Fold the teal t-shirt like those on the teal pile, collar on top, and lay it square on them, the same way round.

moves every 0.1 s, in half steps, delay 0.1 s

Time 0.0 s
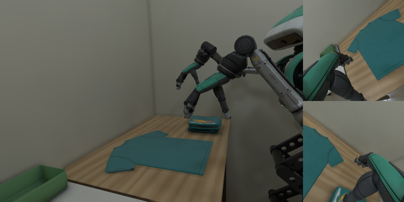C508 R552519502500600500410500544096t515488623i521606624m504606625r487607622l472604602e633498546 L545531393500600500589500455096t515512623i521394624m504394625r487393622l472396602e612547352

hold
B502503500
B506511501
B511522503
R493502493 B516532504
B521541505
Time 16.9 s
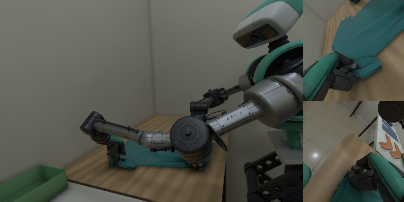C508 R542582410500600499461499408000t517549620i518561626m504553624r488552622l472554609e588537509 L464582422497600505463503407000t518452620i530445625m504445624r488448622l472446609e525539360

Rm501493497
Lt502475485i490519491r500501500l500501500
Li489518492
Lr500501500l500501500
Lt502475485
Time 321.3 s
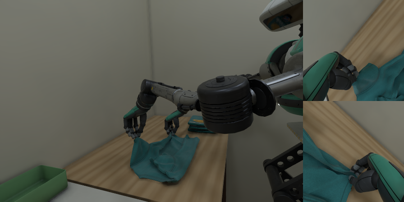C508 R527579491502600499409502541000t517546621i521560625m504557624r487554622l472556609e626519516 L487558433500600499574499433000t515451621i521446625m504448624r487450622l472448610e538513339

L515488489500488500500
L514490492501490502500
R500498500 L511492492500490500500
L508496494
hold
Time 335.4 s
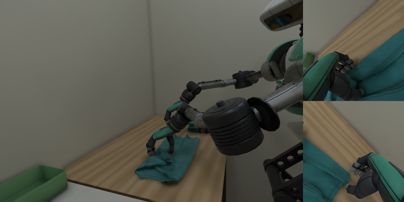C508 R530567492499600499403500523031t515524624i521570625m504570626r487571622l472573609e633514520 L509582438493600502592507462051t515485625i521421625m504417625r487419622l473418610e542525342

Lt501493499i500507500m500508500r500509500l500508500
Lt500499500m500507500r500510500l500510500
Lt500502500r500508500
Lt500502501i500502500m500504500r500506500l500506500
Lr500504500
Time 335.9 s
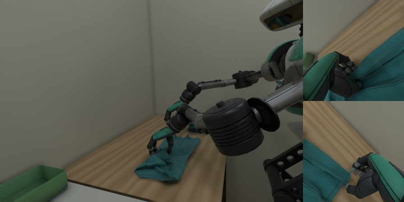C508 R530567492499600499403500523031t515524624i521570625m504570626r487571622l472573609e633514520 L509582438493600502592508462032t516475623i521430625m504426625r487430622l473428610e542526342

Lt500502501r500503500l500503500
Li500501500m500502501r500503500l500502500
L500498500l500502500
L500494500i500501500r500502500l500502500
L500488500i500502500m500501499r500502500l500502500
L501482502m500501499
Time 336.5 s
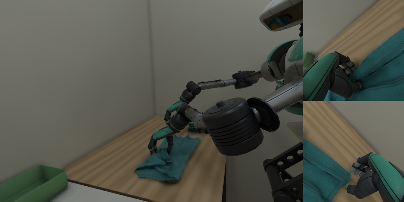C508 R530567492499600499403500523031t515524624i521570625m504570626r487571622l472573609e633514520 L509581438493600502592508462031t516476624i521431625m504429626r487435622l473433610e542525341

L501478502t500501500i500500501r500499500l499500500
L502474499500502500500t499506501i500493501m500494501r500492500l499492501
L503470493500504500500t500504500i500494500m500496500r500491500l500491500
L505466489500506500500t500509500i500489499m500490500r501489500l500487500
L508466484500508497500t500501500i500498499m500498500r500494500l501495499
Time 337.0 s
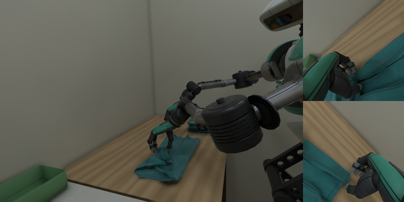C508 R530567492499600499403500523031t515524624i521570625m504570626r487571622l472573609e633514520 L509575437493600503591508460040t515481625i521427626m504426625r487428622l472426610e541523339

L509468479500510497500t500504500i500495500m500496500r500493500l501494499
L510470473500512500500t500499500i500501500m500501500r500499500l501499499
L511474467500516500500
L510480466499520498500t500497500i500501500m500501500r500503500l500503500
L510484466499520498500t500491499i500504500m500501500
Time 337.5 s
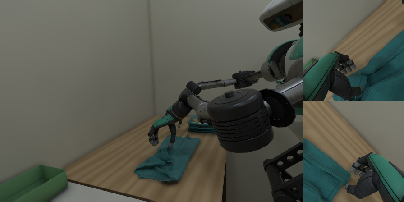C508 R530567492499600499403500523031t515524624i521570625m504570626r487571622l472573609e633514520 L512567430494600504586507449045t515483624i521423625m504423625r488423622l473420609e542518328

L509488469500518500500t500497500m500504500r500503500l500504500e510478456
L510490473500516500500t500495500m500502500l500502500
L509492481500510500500t500502500
Lt500501500m500501500
L500500497500502500500
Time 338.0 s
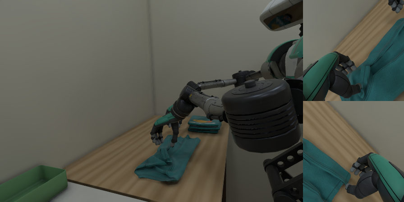C508 R530567492499600499403500523031t515524624i521570625m504570626r487571622l472573609e633514520 L514564423494600504578507438037t515478624i521427625m504425625r488426622l473424609e545515320

hold
Lm500501500
L500500500500496500500t500499500i500501500r500501500l500501500
L498502501500488500500t500494500i500503500m500501500
L497502502500482500500t500499500i500501500r500502500l500502500
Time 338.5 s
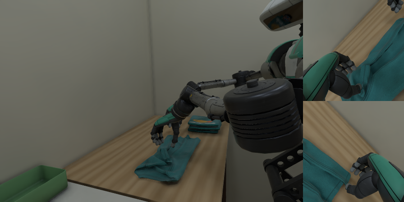C508 R530567492499600499403500523031t515524624i521570625m504570626r487571622l472573609e633514520 L514564423494600504579507439037t515479624i521427625m504427625r488427622l473425609e544515321

L495504504501478502500t500494499i500504500m500502500l500501500
L495504504501476504500t500501500i500501500m500499500l500502500
L496506505500472503500t500496500i500502500m500501500r500501500
L496506505500470503500t500501501m500501500r500502500
L496506505501468504500t500499500i500502500m500501500l500501500
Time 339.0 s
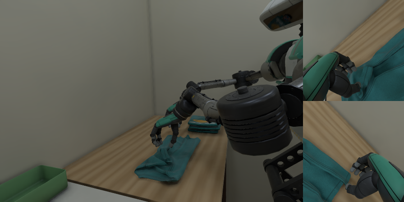C508 R530567492499600499403500523031t515524624i521570625m504570626r487571622l472573609e633514520 L513566424492600503591509459030t515474624i521430625m504428625r488429622l473427609e543519327

L496508505501464504500t500493498i500505499m500503499r500502500l500502500
L496510505501464502500t500501500i500501500m500503500l500502500e492512540
L496510505502464503500t500496500i500501500m500501500r500502500l500503500
L495510504501462504500t500503501m500500501l500502500
L496512505498464504500t500501500r500502500l500502500
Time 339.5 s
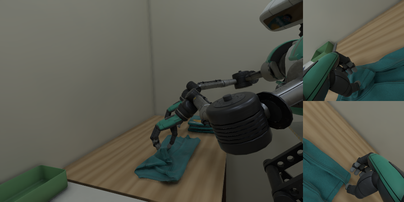C508 R530567492499600499403500523031t515524624i521570625m504570626r487571622l472573609e633514520 L511568425488599501599512492025t515472624i521433625m504431625r488431622l472430609e542523338

L496514505498470504500t500495499i500503500m500502500
L498516504500474503500t500499500i500501500m500502500r500502500l500502500
L498516501500476503500t500499500m500501500
L498516501499478506500t500495499i500503499m500503499r500502500
L500516503498482504500t500502500i500499500m500501500l500501500
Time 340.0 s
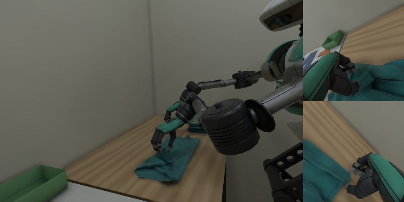C508 R530567492499600499403500523031t515524624i521570625m504570626r487571622l472573609e633514520 L510572426485599497597515518022t515470624i521435625m504432625r488434622l472432609e543528347

L501516502498488501500t500495499i500503499m500502499
L501514502t501491497i500505499m500503499
L500514500500498500500t501485496i500508498m500504499r500504500l500504500e500498503
L500512500t501489497
L500510500t499509503i500495501m500498501r500500499l500501500
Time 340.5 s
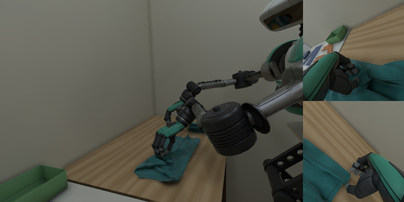C508 R530567492499600499403500523031t515524624i521570625m504570626r487571622l472573609e633514520 L510576426484599495595517526004t516458621i521442623m504437624r488437622l472435609e543529350

L500510500t499508503i500497502m500499501r500503500l500503500
L500506500500498500500t500506502i500498501l500503500
Lt500501500i500501500
Lt500501500r500502500l500502500
L500500500
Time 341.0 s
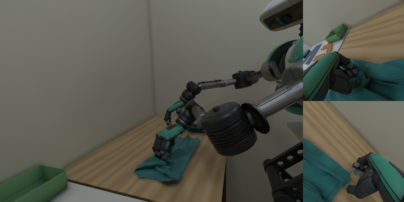C508 R530567492499600499403500523031t515524624i521570625m504570626r487571622l472573609e633514520 L510578426484599495595517527013t515465623i521439624m504436625r488441622l472439609e543529350

Lt500502501i500499501
Lt500502501
L502502499501502502500t500502501
L500504497r500501500
L500504497l501501500
hold
L500502500
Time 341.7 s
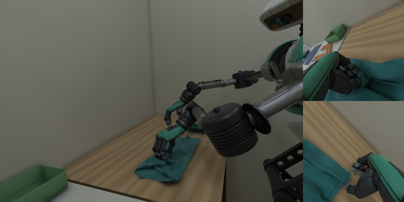C508 R530567492499600499403500523031t515524624i521570625m504570626r487571622l472573609e633514520 L510579426484599496595517526015t515467624i521438625m504436625r488442622l472440609e544530349

hold
Lt500501500m500501500r500498500l500498500
Lr500496500l500496500
Lt500498499i500502499m500499500r500499500l500499500
Lt500494499i500504499m500501500r500502500l500502500
